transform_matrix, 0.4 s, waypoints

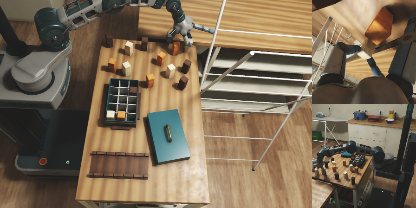R 765 334 76, 50 -2 -87, 3 100 0, 31, tips 0 -25 158, 126 0 136, 0 25 158, -126 0 136. Base. Camera 492 -594 1011, 9 49 -87, 100 0 10
matrix: -0.866 0.034 0.499 0.765 0.029 0.999 -0.018 0.334 -0.499 -0.001 -0.866 0.076; gripper: 0.031; thumb: 0.000 -0.025 0.158; index: 0.126 0.000 0.136; middle: 0.000 0.025 0.158; ring: -0.126 0.000 0.136
base: 0.000 0.000 0.000

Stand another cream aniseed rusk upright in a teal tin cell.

gripper: 0.015; thumb: 0.000 -0.023 0.157; index: 0.127 0.000 0.136; middle: 0.000 0.020 0.156
